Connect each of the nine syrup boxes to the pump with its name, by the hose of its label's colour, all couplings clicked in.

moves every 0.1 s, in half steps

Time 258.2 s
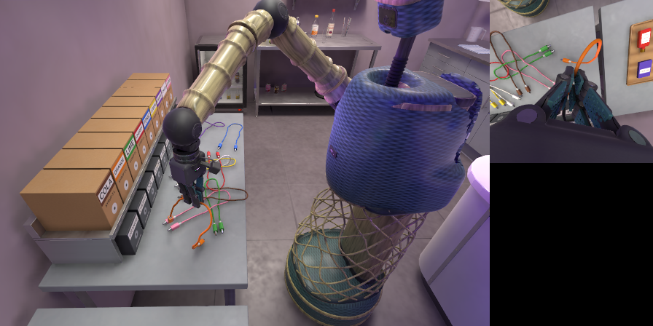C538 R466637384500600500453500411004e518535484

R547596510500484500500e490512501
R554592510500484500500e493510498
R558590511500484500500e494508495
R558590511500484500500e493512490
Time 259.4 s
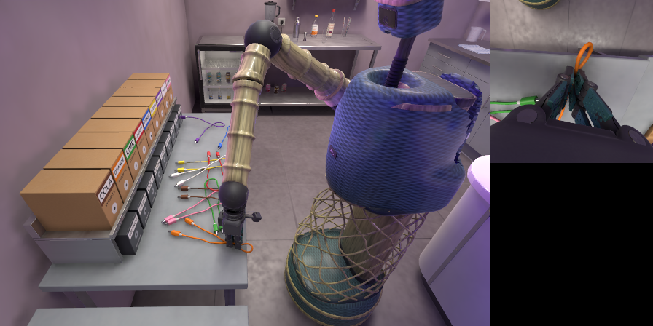C538 R493692389500600500480500402004e513549473

hold
R500500500
hold
hold
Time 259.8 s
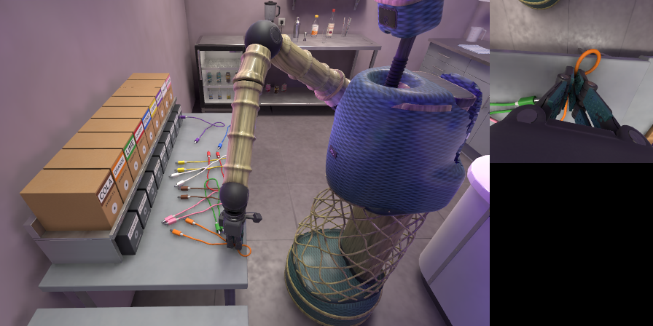C538 R493692389500600500480500402004e513549472

hold
hold
hold
R500500500500500500523
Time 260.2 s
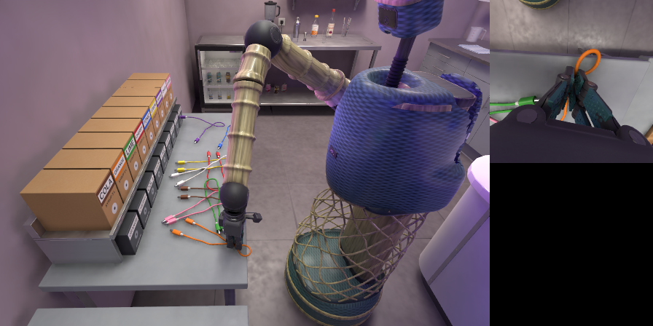C538 R493692389500600500480500402004e513549472

hold
hold
R500502500
hold
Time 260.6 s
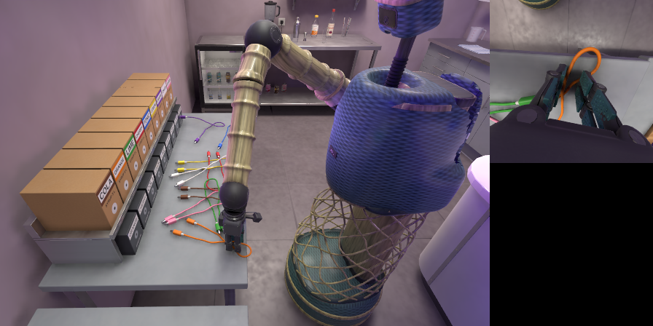C538 R493692389500600500480500402027e513549472

hold
hold
R506472498
R508438499500498500516e510466526
R502410508501492502500e512454544
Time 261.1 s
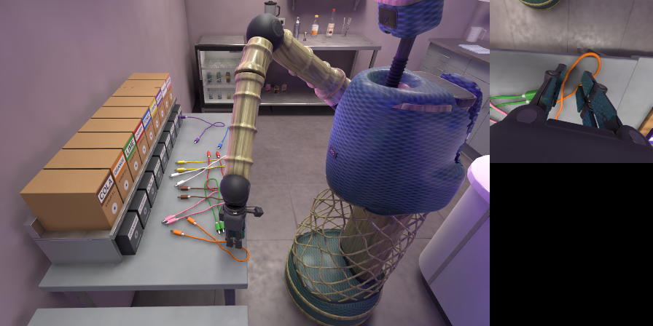C538 R494683389499600500481500402037e514545475

R490402520501486504500e513452555
R464408532502474506500e503460568
R441420544501462508500
R426432551501456508500
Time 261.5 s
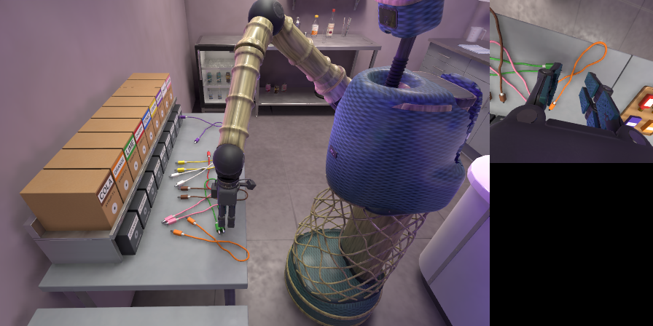C538 R484664397494600499504499400044e515536490

R423442554501458510500
R426452551499462509500e479500578
R433458547498468507500e477506574
R443466539499482504500e486504555
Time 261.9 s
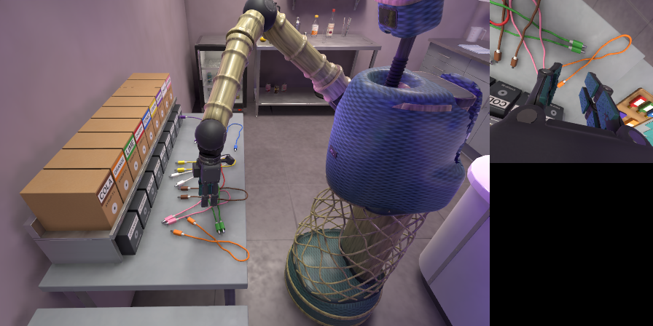C538 R469654408489599496530499405043e511535507

R459472528501494502500e494502533
R480484515503498501500e497500516
hold
hold
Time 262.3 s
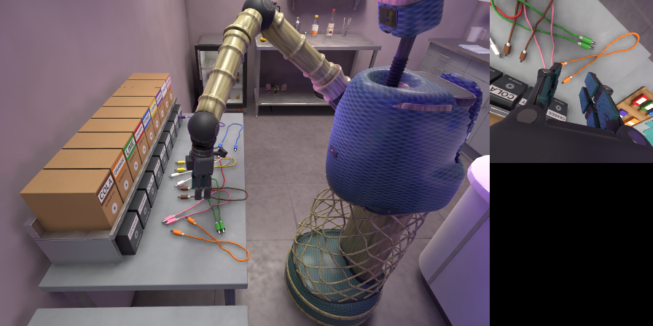C538 R465651411488599496532500405043e510536512

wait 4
R502498499
hold
hold
hold
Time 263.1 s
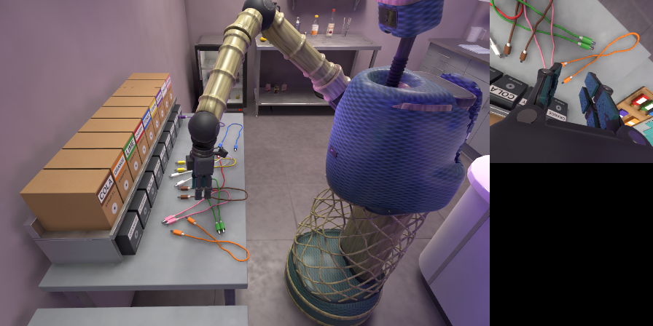C538 R465651411488599496532500405043e510535512

R476524512
R452548526498498501500
R434568536498490501500e457554522
R426578538500482500500e449568525
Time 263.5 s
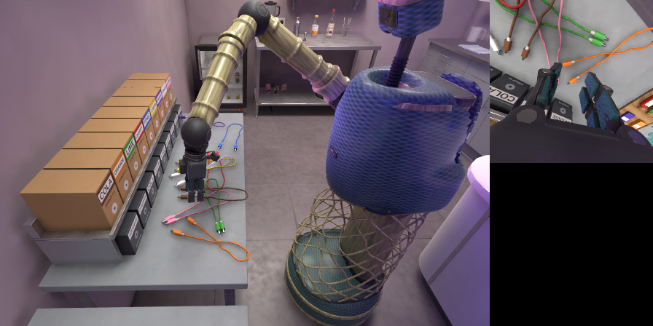C538 R456660416488599495535500406043e505542515

R432582530500478500500e450572516
R441578519501478502500e457568510
R458570505501486502500
R472556498501494502500
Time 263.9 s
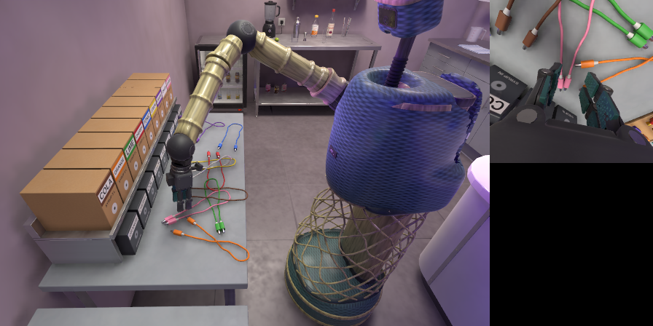C538 R443677420490599494548500412043e495557517

R488530495
R497508497
hold
hold
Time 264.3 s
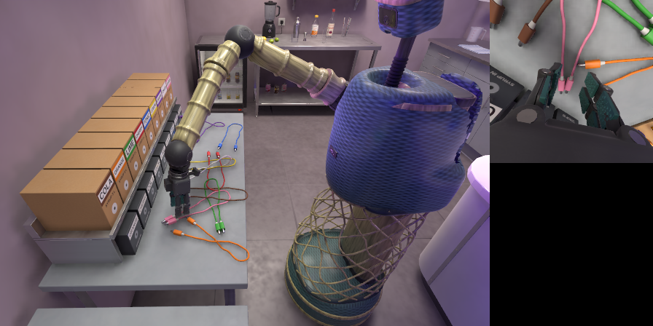C538 R441681420489599494549500413044e494560515

R519508507500498500480
R536518514
R545520521499500498500
R547524523e505490515
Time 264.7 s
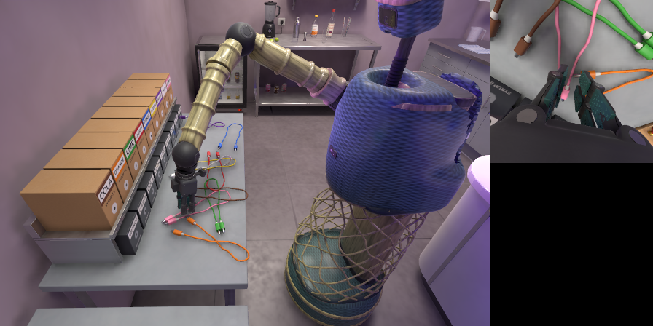C538 R447684423489599494549500413024e495557516

R543532522e503494510
R535536516
R519532508
R508526504500500500532e492512496
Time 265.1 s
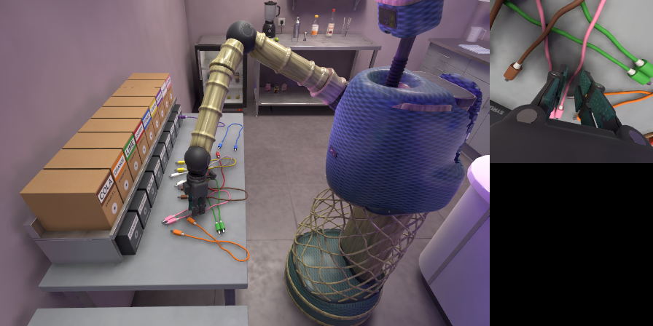C538 R455690426490599494549500413024e495557516

R501516502e493512498
R498508501
hold
R497502499500500500490
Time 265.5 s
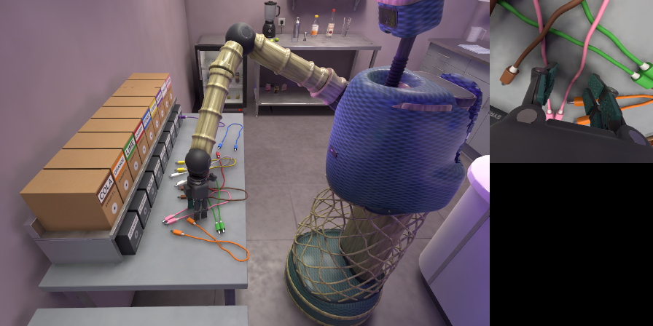C538 R455693427490599494549500413055e495558516

R489502491500500500472
R476502484
R471504482
R469504481
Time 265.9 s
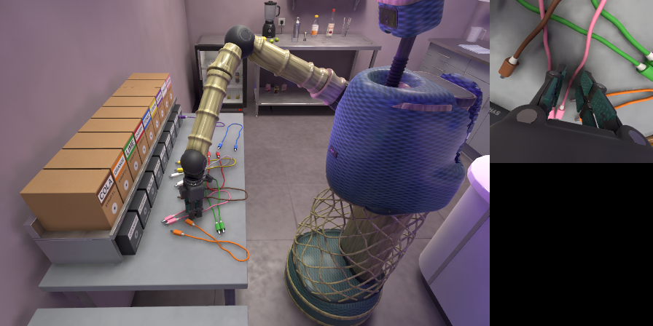C538 R451693424490599494549500413028e494560515

R467504481
R467502481e489524493
R467502483
R467502483
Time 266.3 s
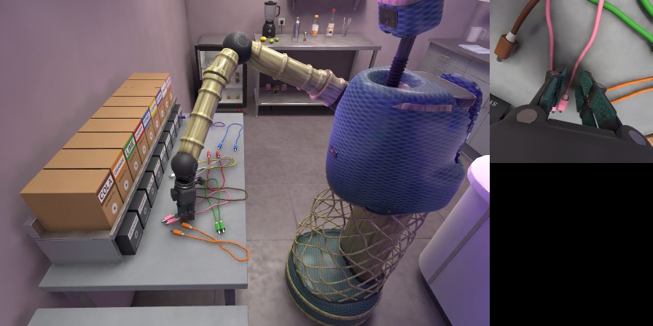C538 R444693421490599495549500413028e492565513

R469502482
R476502484
R484502490
hold
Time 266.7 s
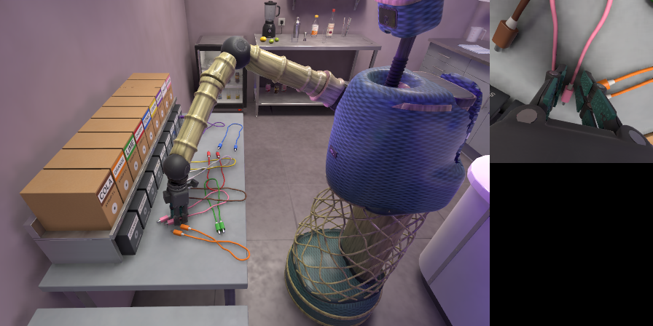C538 R439693418490599495549500413028e490568510

hold
hold
hold
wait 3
R501502496500504500500
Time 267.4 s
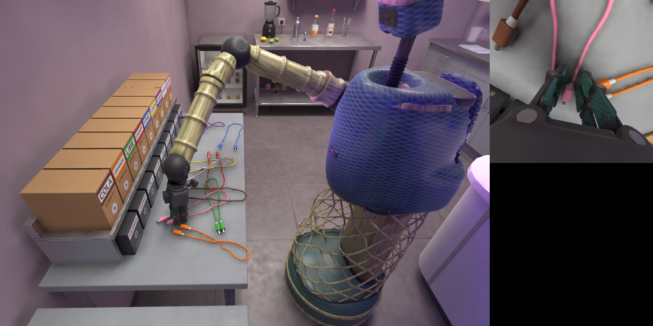C538 R439693418490599494549500413028e491568510

R500502494500508500490
R500502494500506500472
hold
hold
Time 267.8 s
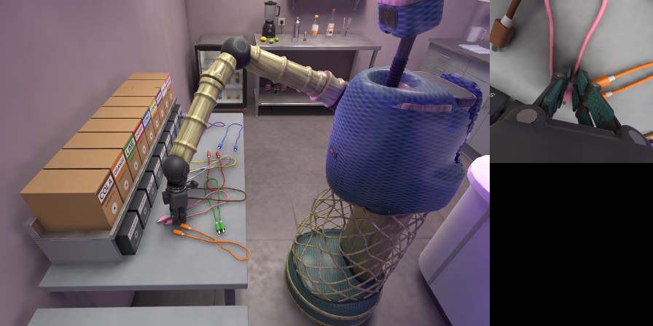C538 R438693417490599495546500411015e491568509

hold
hold
R501502502
hold
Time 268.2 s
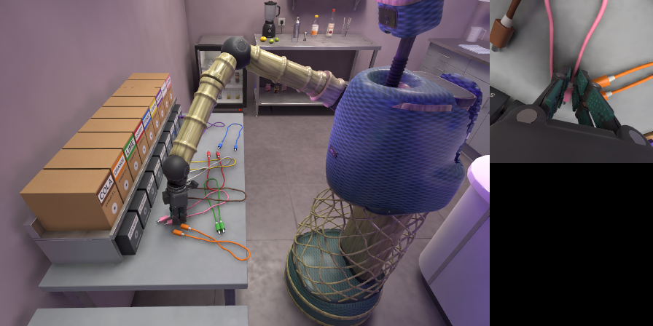C538 R438693417490599495546500411015e491568509

hold
hold
R503464501e506482513
R506422500500502500500e515460520
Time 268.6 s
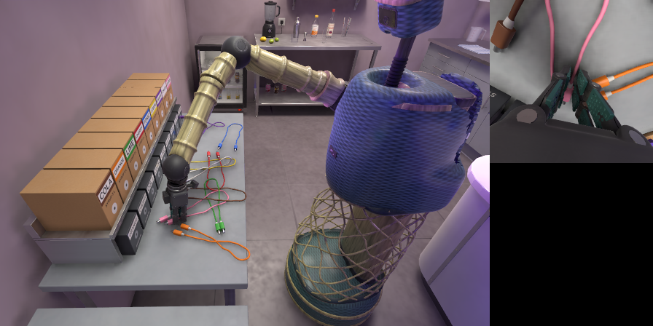C538 R439692417490599495546500411015e491567510

R522392495500506500500e529436518
R541384489500510500500e538426513
R554382485500510500500e543420511
R560384485501510497500e547422510
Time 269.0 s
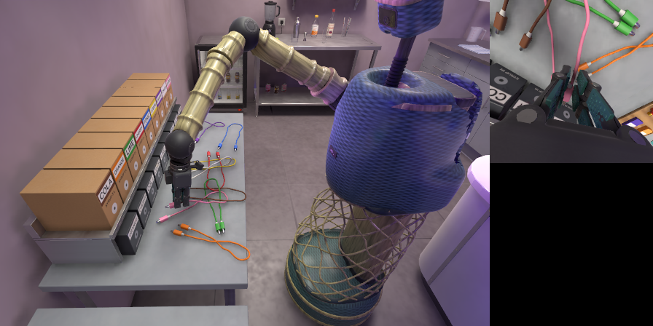C538 R446666415489599495540500408015e499551513

R560384489501512497500e550426511
R557384494499514498500e552430517
R549380501499514498500e551432522
R541376504502512499500e551438522
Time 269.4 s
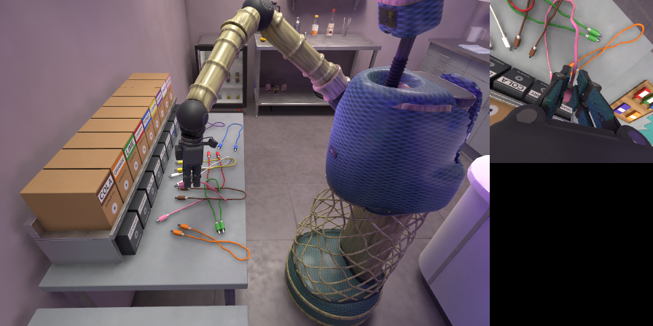C538 R458640414488599496531499405015e511534517

R532374509502512499500e550444524
R528374514499514498500e551450528
R519372521499514498500e547454529
R514372525502514499500e545458528
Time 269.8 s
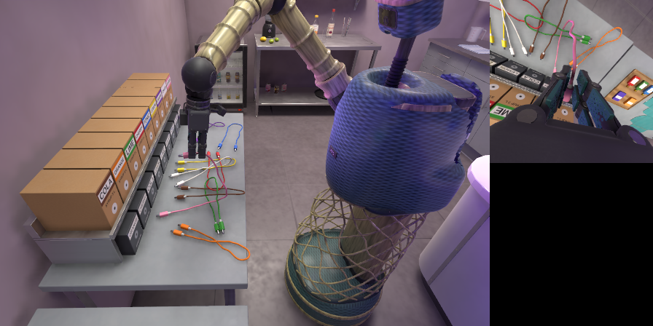C538 R464612417488599497521499402015e522523523

R510370524502514499500e543462524
R508374525501512497500e542466520
R507372527499512498500e541468518
R505372530500512500500e540470514
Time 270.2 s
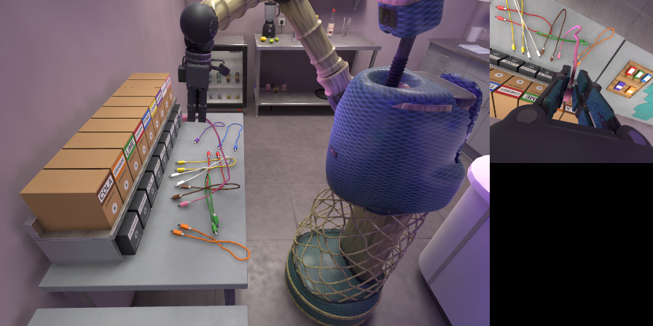C538 R466588422488599498513500401015e532514529

R505380528500512500500e537476509
R503392524502510499500e530480503
R502412518502508499500e523484499
R502432514502506499500e518488496
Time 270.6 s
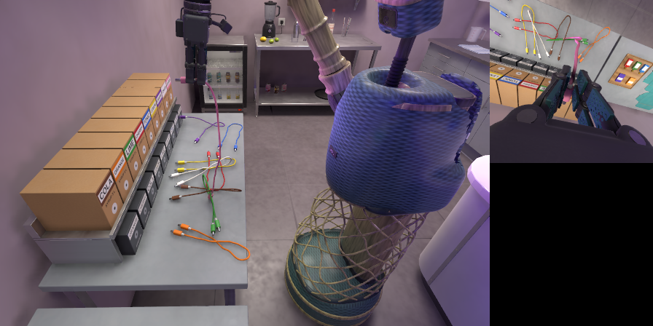C538 R467560428488599499504499400015e539510530

R502462508
hold
hold
hold
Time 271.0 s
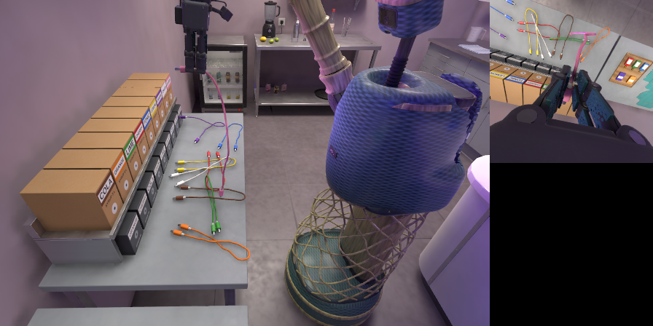C538 R467556429488599500503500400015e540509530

hold
hold
hold
hold
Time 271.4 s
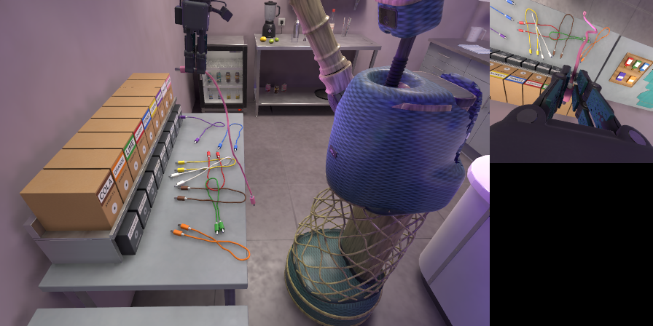C538 R467556429488599500503500400015e540509530

hold
hold
hold
R500500500
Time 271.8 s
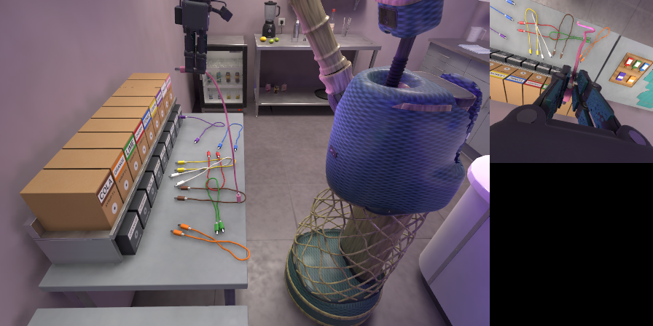C538 R467556429488599500503500400015e540509530

hold
hold
R500498500
hold
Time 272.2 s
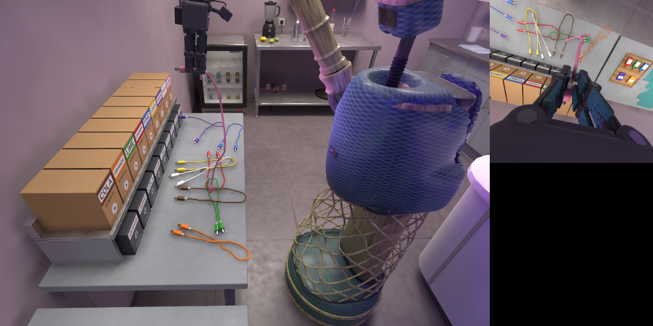C538 R467556429488599500503500400015e540509530

hold
hold
hold
hold
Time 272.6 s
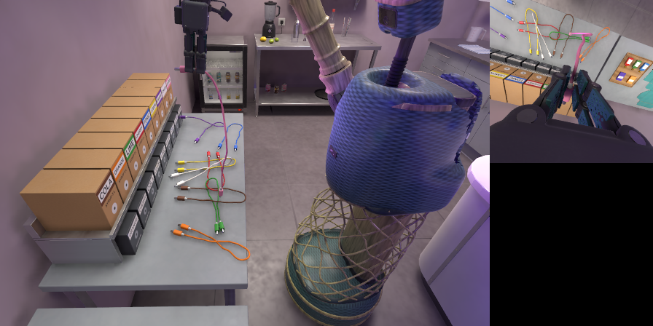C538 R467556429488599500503500400015e540509530

hold
hold
hold
hold
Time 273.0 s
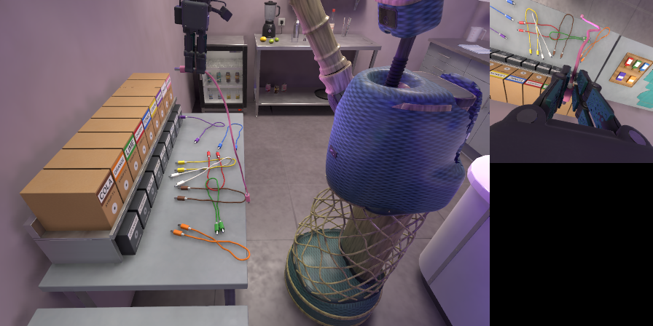C538 R467556429488599500503500400015e540509530

hold
hold
hold
hold
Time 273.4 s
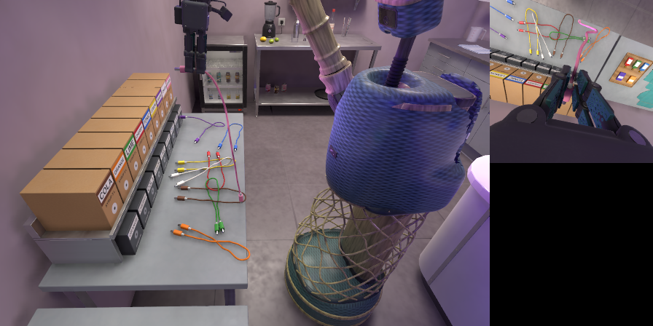C538 R467556429488599500503500400015e540509530

hold
hold
hold
hold
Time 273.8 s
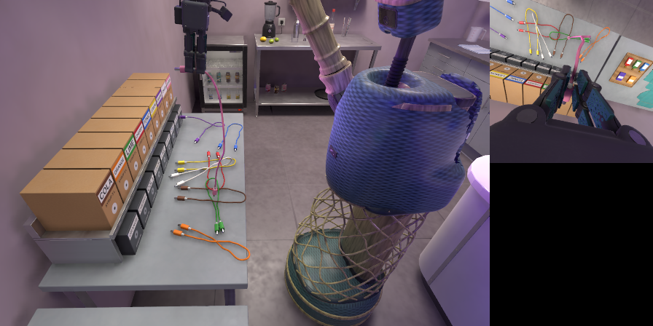C538 R467556429488599500503500400015e540509530

hold
hold
hold
hold
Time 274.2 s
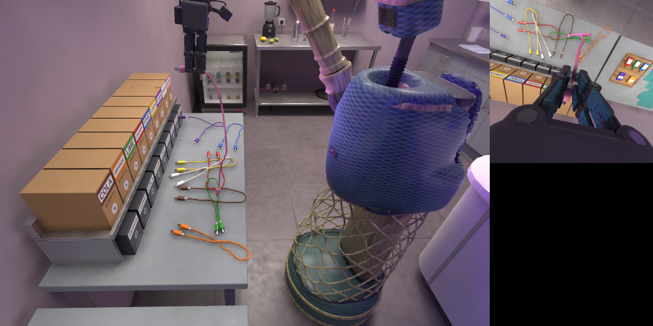C538 R467556429488599500503500400015e540509530

hold
hold
hold
hold
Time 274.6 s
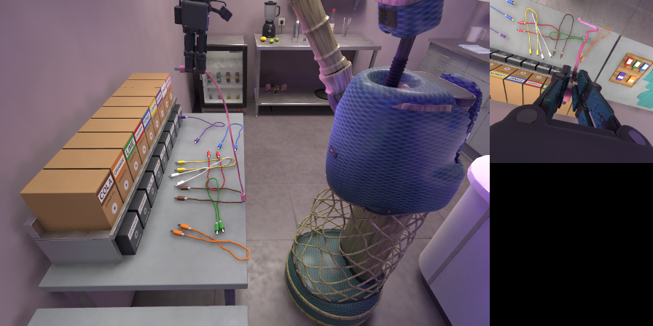C538 R467556429488599500503500400015e540509530

hold
hold
hold
hold
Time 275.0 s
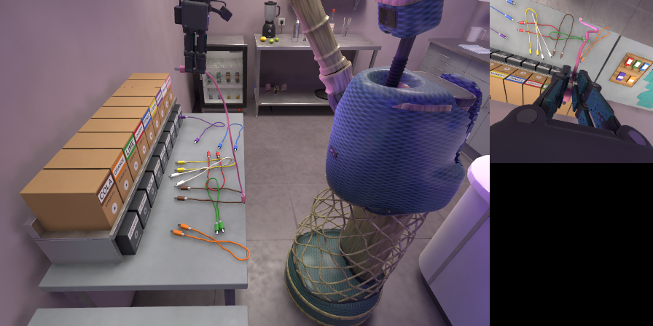C538 R467556429488599500503500400015e540509530

hold
hold
hold
hold
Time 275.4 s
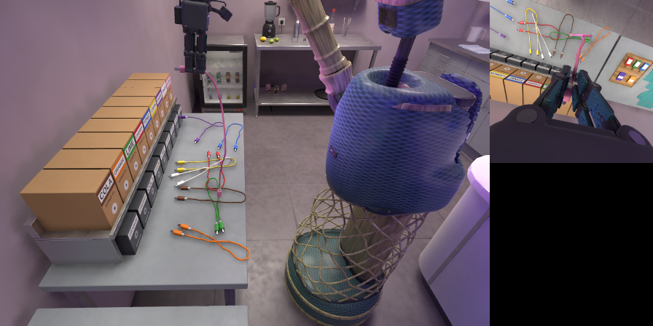C538 R467556429488599500503500400015e540509530

hold
hold
hold
hold
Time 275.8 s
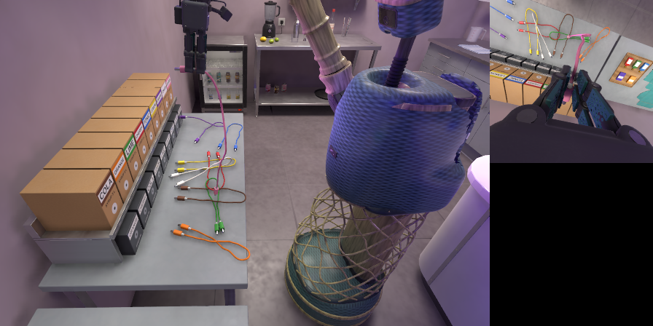C538 R467556429488599500503500400015e540509530

hold
hold
hold
hold
